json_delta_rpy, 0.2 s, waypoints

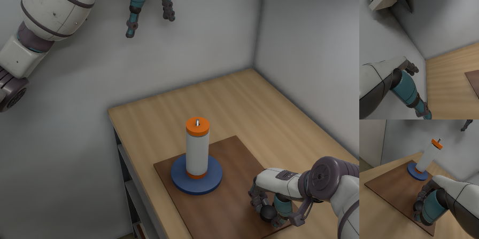R 675 -148 45, 0 0 -100, 22 98 0, 30, tips 22 31 153, 30 81 154, 6 82 154. L 762 347 340, 0 0 -100, -100 0 0, 119, tips 21 13 152, 30 -130 154, 6 -130 154. Camera 192 -350 767, 52 54 -66, 71 -70 -2

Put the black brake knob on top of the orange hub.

{"right": {"position": {"x": -5.6, "y": 76.8, "z": 106.1}, "rotation": {"roll": -0.3, "pitch": 0.1, "yaw": 10.9}, "grip": 0.13, "thumb": {"thumb_x": 2.1, "thumb_y": 17.5, "thumb_z": -4.0}, "index": {"index_x": -1.1, "index_y": -10.5, "index_z": -3.0}, "middle": {"middle_x": -0.1, "middle_y": -5.5, "middle_z": -2.0}}, "left": {"position": {"x": -0.4, "y": 0.1, "z": 0.7}}}
